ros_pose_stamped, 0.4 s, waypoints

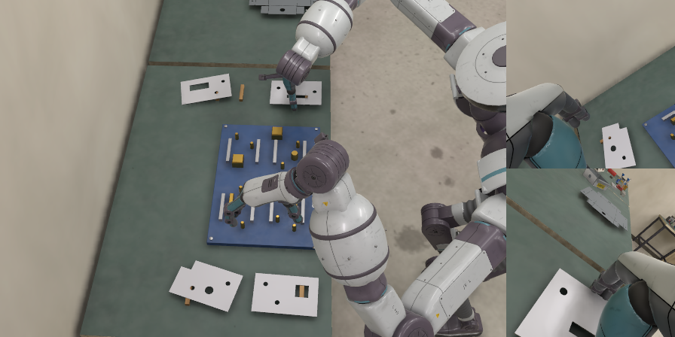R 667 -336 871, -10 -2 -99, -3 -100 2, 106, tips 21 -6 153, 30 120 156, 6 120 155. L 718 364 1190, 0 0 -100, -100 0 0, 119, tips 21 14 152, 30 -130 154, 6 -130 154. Base. Camera 652 1089 2342, 7 -60 -80, -100 -7 -4
right_pose: {position: {x: 0.6667, y: -0.3361, z: 0.8712}, orientation: {x: 0.999, y: -0.015, z: -0.050, w: 0.008}}
right_gripper: {position: 0.1060}
right_thumb: {thumb_x: 0.0212, thumb_y: -0.0065, thumb_z: 0.1532}
right_index: {index_x: 0.0299, index_y: 0.1201, index_z: 0.1563}
right_middle: {middle_x: 0.0059, middle_y: 0.1196, middle_z: 0.1550}
left_pose: {position: {x: 0.7176, y: 0.3644, z: 1.1898}, orientation: {x: 0.707, y: -0.707, z: 0.000, w: 0.000}}
left_gripper: {position: 0.1190}
left_thumb: {thumb_x: 0.0214, thumb_y: 0.0135, thumb_z: 0.1519}
left_index: {index_x: 0.0299, index_y: -0.1296, index_z: 0.1536}
left_middle: {middle_x: 0.0058, middle_y: -0.1301, middle_z: 0.1545}
base: {forward: 0.0000, left: 0.0000, turn_left: 0.000}

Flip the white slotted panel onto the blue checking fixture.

right_pose: {position: {x: 0.6668, y: -0.3361, z: 0.8810}, orientation: {x: 0.999, y: -0.014, z: -0.050, w: 0.008}}
right_gripper: {position: 0.0904}
right_thumb: {thumb_x: 0.0220, thumb_y: 0.0151, thumb_z: 0.1559}
right_index: {index_x: 0.0298, index_y: 0.1119, index_z: 0.1570}
right_middle: {middle_x: 0.0058, middle_y: 0.1144, middle_z: 0.1553}
left_pose: {position: {x: 0.7174, y: 0.3644, z: 1.1900}, orientation: {x: 0.707, y: -0.707, z: 0.000, w: 0.000}}
base: {forward: 0.0000, left: -0.0002, turn_left: 0.000}
